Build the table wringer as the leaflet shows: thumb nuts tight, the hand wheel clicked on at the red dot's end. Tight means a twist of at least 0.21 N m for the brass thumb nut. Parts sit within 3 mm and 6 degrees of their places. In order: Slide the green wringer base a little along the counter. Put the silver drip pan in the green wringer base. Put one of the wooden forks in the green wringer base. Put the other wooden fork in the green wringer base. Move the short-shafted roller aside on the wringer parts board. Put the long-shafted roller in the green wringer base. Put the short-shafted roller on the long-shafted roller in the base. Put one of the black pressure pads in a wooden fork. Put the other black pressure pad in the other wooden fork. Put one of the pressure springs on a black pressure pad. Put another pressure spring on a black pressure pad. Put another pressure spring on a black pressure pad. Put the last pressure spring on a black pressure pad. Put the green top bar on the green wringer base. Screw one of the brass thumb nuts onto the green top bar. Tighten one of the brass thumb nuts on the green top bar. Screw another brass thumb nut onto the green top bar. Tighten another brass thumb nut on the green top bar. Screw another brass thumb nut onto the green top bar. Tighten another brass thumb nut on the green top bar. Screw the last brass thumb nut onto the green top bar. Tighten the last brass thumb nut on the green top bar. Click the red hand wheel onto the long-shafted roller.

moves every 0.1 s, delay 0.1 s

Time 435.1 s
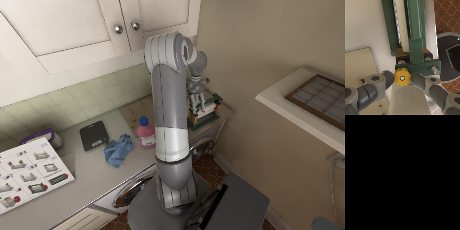C550 R537660415501600499546498411025t500474676i530596676m500523678r470595676e503542336 E451549

R500500500500450500500i500509495m500503500r500510495e516494493
R500500500500450501500i500517491r500516491
R500500499500450501500t500499500i500517490r500517490
R499500499500450500500i500516489m500501500r500515490
R499500500500450500500i500512491r500511492
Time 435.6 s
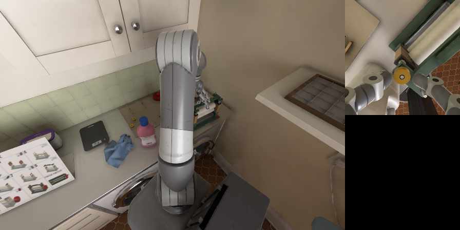C550 R537660414501600500599499487032t500472676i530612667m500526678r470611667e510539333 E451549

R500499500500450500500i500510492r500509493
R501500500500450500500r500507495
R500500500500450501500i500502498
R500500499500450501500i500502498r500502498
R501500499500450500500i500503497
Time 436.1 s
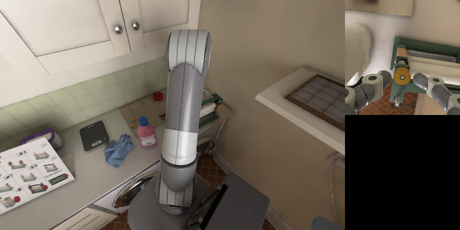C550 R538660414500600501566499575032t500471676i530622659m500527678r470625657e517538330 E451549

R500500500500450500500r500501499e515500497
R500500500500450500500r500503497
R501500500500450500500i500504496r500503497
R500500500499450500500r500504496
R500500500499450500500r500503497
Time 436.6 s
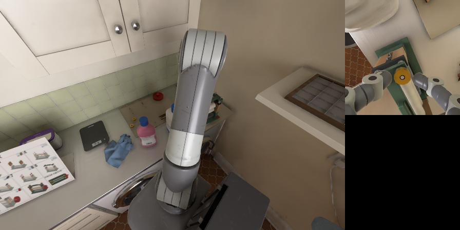C550 R539660414499600501474499597032t500471676i530622659m500527678r470620661e524538329 E451549

R500500500500451500500r500503497
R500501500500458500500
R500502499500466500500r500503497
R500503500500477500500r500503497
R501504500500487500500r500503497e508503501
